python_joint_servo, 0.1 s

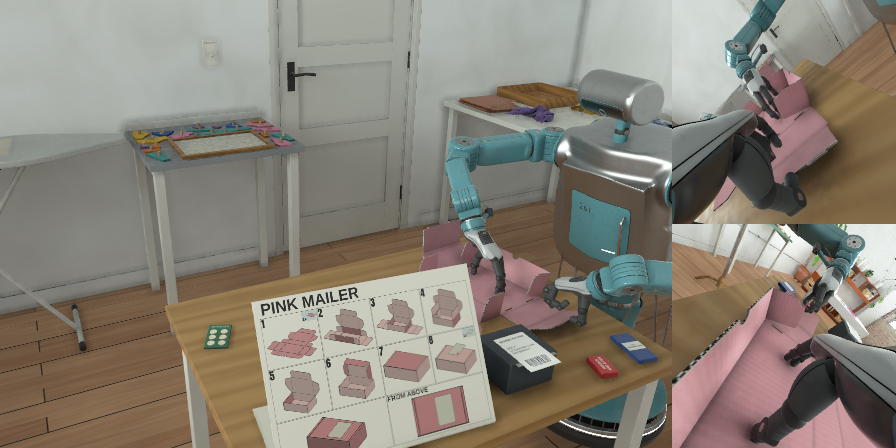R joints 104 23 -97 80 110 -48 -36, 584 -8 15, 1 2 -100, 12 99 2, 96, tips 16 -9 123, 21 106 124, 4 107 125. L joints 77 50 -54 82 110 -74 -62, 579 231 34, 4 -17 -98, -10 98 -17, 27, tips 16 -18 106, 17 -76 108, 6 -44 74. Torso joints 148. Base. Camera 1658 997 801, -47 -78 -41, -86 51 1
right.servo_j([1.817, 0.402, -1.693, 1.389, 1.926, -0.844, -0.630])
right.gripper.move(0.096)
right.move_thumb(0.016, -0.009, 0.123)
right.move_index(0.021, 0.106, 0.124)
right.move_middle(0.004, 0.107, 0.125)
left.servo_j([1.340, 0.876, -0.938, 1.437, 1.914, -1.295, -1.086])
left.gripper.move(0.027)
left.move_thumb(0.016, -0.018, 0.106)
left.move_index(0.017, -0.076, 0.108)
left.move_middle(0.006, -0.044, 0.074)
torso.move(0.148)
base.move(0.000, 0.000, 0.000)

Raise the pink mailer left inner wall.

right.servo_j([1.810, 0.388, -1.703, 1.373, 1.925, -0.855, -0.635])
right.move_thumb(0.015, -0.008, 0.122)
right.move_middle(0.004, 0.111, 0.126)
left.servo_j([1.359, 0.844, -0.926, 1.418, 1.944, -1.319, -1.072])
left.gripper.move(0.025)
left.move_thumb(0.018, -0.019, 0.105)
left.move_index(0.016, -0.075, 0.108)
